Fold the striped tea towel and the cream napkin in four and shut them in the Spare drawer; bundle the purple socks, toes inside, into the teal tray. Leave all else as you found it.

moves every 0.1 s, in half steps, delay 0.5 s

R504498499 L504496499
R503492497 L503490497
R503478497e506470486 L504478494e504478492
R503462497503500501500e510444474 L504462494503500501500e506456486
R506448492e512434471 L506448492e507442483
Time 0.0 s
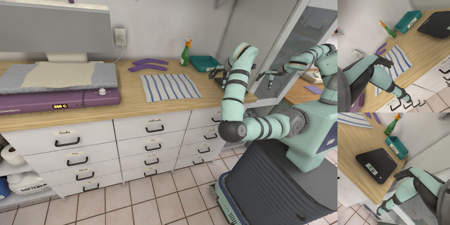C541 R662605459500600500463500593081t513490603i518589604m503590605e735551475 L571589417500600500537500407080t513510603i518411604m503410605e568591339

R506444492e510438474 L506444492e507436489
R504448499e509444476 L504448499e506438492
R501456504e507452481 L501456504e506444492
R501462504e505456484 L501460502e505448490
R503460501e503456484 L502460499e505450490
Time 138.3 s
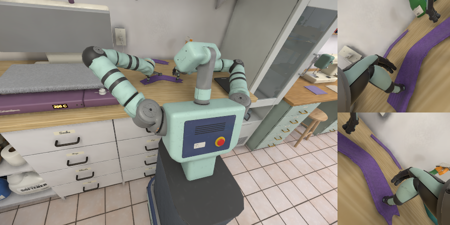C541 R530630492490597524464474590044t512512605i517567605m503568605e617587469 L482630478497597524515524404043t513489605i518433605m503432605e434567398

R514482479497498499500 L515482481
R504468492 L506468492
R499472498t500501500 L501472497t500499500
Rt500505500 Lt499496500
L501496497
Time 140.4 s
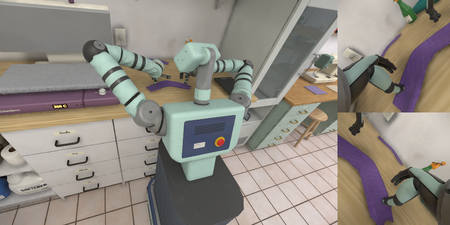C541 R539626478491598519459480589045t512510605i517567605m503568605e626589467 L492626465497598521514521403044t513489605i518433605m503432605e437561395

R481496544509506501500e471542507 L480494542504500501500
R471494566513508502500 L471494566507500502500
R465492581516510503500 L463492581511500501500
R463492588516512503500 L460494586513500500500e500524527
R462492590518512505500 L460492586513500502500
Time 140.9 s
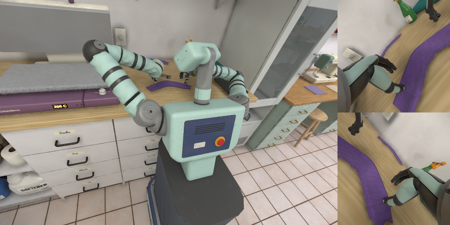C541 R539625481491598519460479589045t512510605i517567605m503568605e621608471 L491626467497598521514522403044t513489605i518433605m503432605e437562395

R461492588518510505500 L460492586511500503500
R463490588518510505500 L460492586511500503500
R461494588516510505500 L461494588513500502500
R460492591516510505500 L459494589513500502500e517526541
R462490590518510505500 L459492589513500502500e521524539
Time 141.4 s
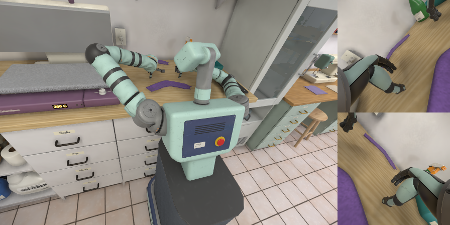C541 R529624503491594532470467589045t512510605i517567605m503568605e611615473 L481625489496596529514529405044t513489605i518433605m503432605e437567401

R463488588520510504500 L462488586513500502500e525530545
R462488586520510504500 L464490585513500502500e529538550
R463488588519510507500 L462490586513500502500e536536554
R464490589519510507500 L460492586513500502500
R462488586518510505500 L462492586513500502500
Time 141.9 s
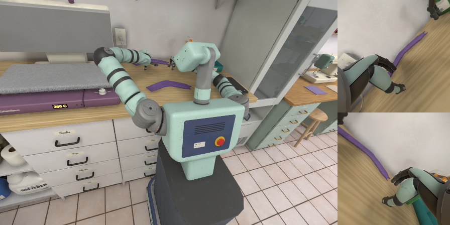C541 R518623529492589545480455587045t512510605i517567605m503568605e597615473 L469624514494592538513538409044t513489605i518433605m503432605e441573411

R470488569516508503500 L471492568511500501500
R480490548511506503500 L478492549511500501500
R491498526511502503500e397480441 L486502530511498503500
R499514504513500502500e452506469 L496520508511498503500
R504526492511500501500 L503530497e507518508
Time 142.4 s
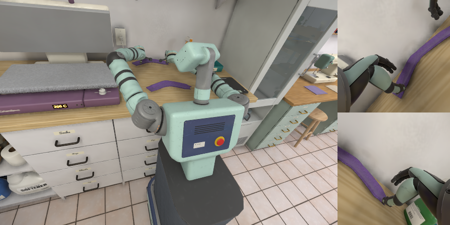C541 R507622554495582558491442581045t512510605i517567605m503568605e575610469 L458622538493588546513547413044t513489605i518433605m503432605e450583424

R508526493 L505532496
R513522487498498501500 L511520488498500501500
R520506470492494501500 L518506471496500499500
R530500457485488499500t500498500 L528502457489500499500
R536498449479484499500 L534502449485500499500t501503500
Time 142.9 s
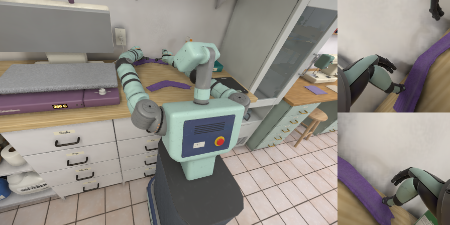C541 R503625562495576565494435576045t512510605i517567605m503568605e558607460 L454626546492584553513554417044t513489605i518433605m503432605e456590429

R540500441474484498500t500496500 L538502442482500497500
R542500436473482494500t500495500 L541502437480500496500t501504500e491462480
R541500432470478493500 L544502433478500497500t500505500e496460480
R541502430470478493500t500495500 L544502433478500497500t500505500
R540502435472480492500t500495500 L542504436478502497500t500505500
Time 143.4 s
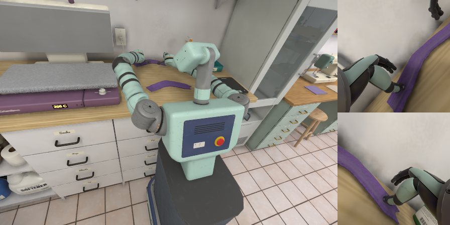C541 R508628554491582557488443581042t513514604i517567605m503568605e579612470 L459629538493588547513548413041t512486604i518433605m503432605e451586426

R535502440474482491500 L537504440478500497500t500505500
R530502448476486491500 L532502450482500497500e508476491
R524502457480488492500 L527502460487500498500e510482497
R514488472488492495500t500496501 L517490474491500499500
R506470487 L506470487t501504501
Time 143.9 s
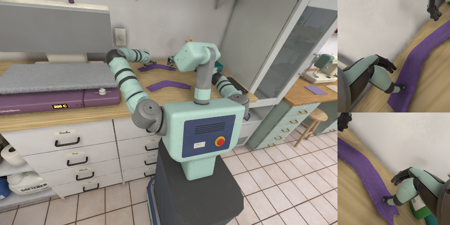C541 R519629536489594533469465588043t513512604i517567605m503568605e599613473 L471630521496595531514531406043t513488604i518433605m503432605e448575419

R509452474492496496500t500500501 L505452475491502499500t501500500
R516440446482492491500t500503500 L512440446480506498500t500497500
R523436428475492489500 L518436425474510498500
R526436422475492489500 L520436420472510498500
R520454443480492492500 L515454443479508499500
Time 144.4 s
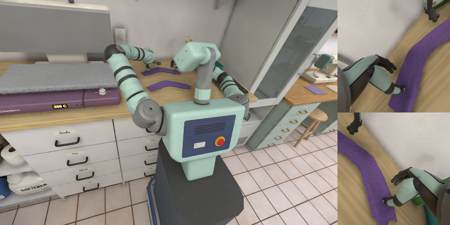C541 R524628527491598519460479589047t513508605i517567605m503568605e606611473 L477628512497598521514521403047t513492604i518433605m503432605e448570415

R509478474490496495500 L507480475
hold
hold
R500498500500502500500 L500500500498498501500
R499516515500512500500 L494516513500488500500
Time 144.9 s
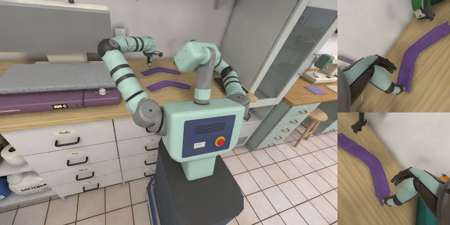C541 R530613510499600502453498588045t513511605i517567605m503568605e609599472 L481613495500600502508502400044t513490604i518433605m503432605e446562406

R496536533500522500500 L488536529500476500500
R493548542500526500500 L486548540500472500500
R492550540500526500500 L485548538500474500500
R495548523500516500500 L490544522501484502500e522516529
R499540504 L497540503
